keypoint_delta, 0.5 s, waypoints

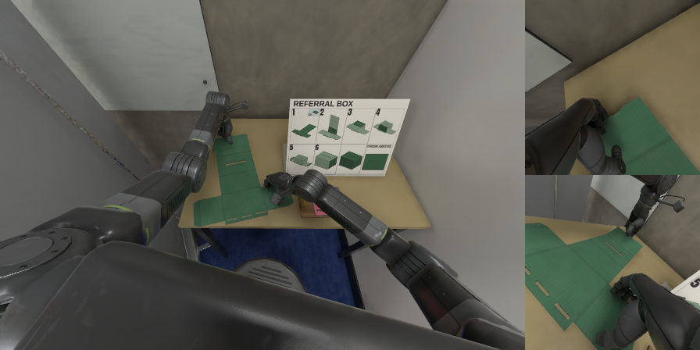R 40 605 322, -14 99 -5, -50 -3 87, 72, tips 15 2 124, 21 89 125, 4 89 125, -13 90 122, -28 92 108. L -150 592 592, 10 92 -38, 22 -39 -89, 29, tips 16 -17 107, 16 -77 107, 6 -44 75, -10 -40 66, -21 -39 60. Base. Head 14 55. Camera 1422, 0 83 56, 100 0 0

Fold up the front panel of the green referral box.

R502515497496499503501499495t501504501i500499500m500500500r500500500l500501500 L512446456500498497502497488t500500500i500500500m500500499l501500499 B500500500
